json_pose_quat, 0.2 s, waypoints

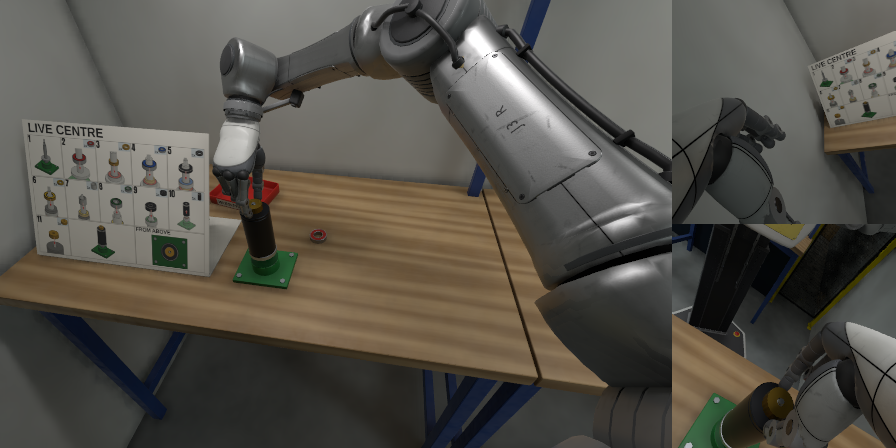R 635 -46 186, 0 -1 -100, -85 53 -1, 21, tips 14 25 134, 17 75 135, 7 49 68, -12 47 60. L 461 523 501, 0 0 -100, -100 0 0, 104, tips 9 10 133, 25 -112 135, 7 -113 135, -11 -113 131. Base. Head -20 41. Camera 135 -26 559, 70 -26 -66, -34 -94 0
{"right": {"position": [0.635, -0.046, 0.186], "rotation": [0.003, 0.486, -0.874, 0.006], "gripper": 0.021, "thumb": [0.014, 0.025, 0.134], "index": [0.017, 0.075, 0.135], "middle": [0.007, 0.049, 0.068], "ring": [-0.012, 0.047, 0.060]}, "left": {"position": [0.461, 0.523, 0.501], "rotation": [0.002, 0.707, -0.707, 0.000], "gripper": 0.104, "thumb": [0.009, 0.010, 0.133], "index": [0.025, -0.112, 0.135], "middle": [0.007, -0.113, 0.135], "ring": [-0.011, -0.113, 0.131]}, "base": [0.000, 0.000, 0.000], "head": [-0.351, 0.724]}

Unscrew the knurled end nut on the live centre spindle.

{"right": {"position": [0.634, -0.046, 0.187], "rotation": [0.000, 0.257, -0.967, 0.000], "gripper": 0.023, "thumb": [0.015, 0.023, 0.134], "index": [0.017, 0.076, 0.135], "ring": [-0.011, 0.046, 0.060]}, "left": {"position": [0.460, 0.523, 0.501], "rotation": [0.000, 0.707, -0.707, 0.000]}, "base": [0.000, 0.000, -0.001]}
